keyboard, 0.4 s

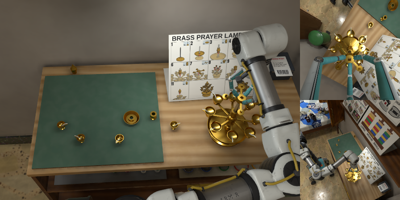R 353 923 634, 1 100 2, -15 -1 99, 23, tips 0 -22 198, 16 9 198, -12 6 198. Base. Camera 1183, 2 83 55, 100 -3 0

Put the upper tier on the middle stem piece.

> f15 z3
